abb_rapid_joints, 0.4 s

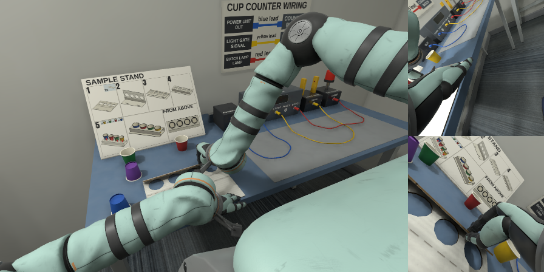R joints 120 12 -135 97 -164 70 -50, 559 5 23, 37 1 -93, 93 1 37, 0, tips 14 29 104, 18 40 105, 7 44 106. L joints 47 45 -62 134 59 -84 71, 328 32 -4, -11 -5 -99, -69 73 4, 25, tips 46 -87 62, 22 -120 81, 4 -129 85. Torso joints 213. Base. Camera 53 185 444, 80 -31 -51, -38 -93 -4
T_ROB_R: MoveAbsJ [120.4,12.4,-134.9,97.5,-163.9,69.9,-50.3], vmax, fine, tool0;
T_ROB_R: g_MoveTo 0.3;
T_ROB_R: Set_thumb [13.7,29.2,104.1];
T_ROB_R: Set_index [17.7,40.5,104.9];
T_ROB_R: Set_middle [6.7,43.8,105.5];
T_ROB_L: MoveAbsJ [47.2,44.7,-62.4,134.4,59.2,-84.3,70.8], vmax, fine, tool0;
T_ROB_L: g_MoveTo 24.6;
T_ROB_L: Set_thumb [46.5,-87.4,62.5];
T_ROB_L: Set_index [22.2,-120.3,81.2];
T_ROB_L: Set_middle [3.8,-129.0,85.5];
Set_torso [212.6];
Set_base [0.0,0.0,0.0];

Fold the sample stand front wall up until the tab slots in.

T_ROB_R: MoveAbsJ [121.4,16.3,-132.5,95.1,-154.2,59.9,-57.4], vmax, fine, tool0;
T_ROB_R: g_MoveTo 0.2;
T_ROB_R: Set_thumb [17.2,58.4,88.8];
T_ROB_R: Set_index [15.2,20.2,93.2];
T_ROB_R: Set_middle [4.0,31.6,99.5];
T_ROB_L: MoveAbsJ [47.9,44.3,-62.8,133.4,61.0,-85.7,71.9], vmax, fine, tool0;
T_ROB_L: g_MoveTo 9.8;
T_ROB_L: Set_thumb [46.7,-87.8,62.7];
T_ROB_L: Set_index [22.1,-120.3,81.2];
T_ROB_L: Set_middle [-2.3,-119.0,94.4];
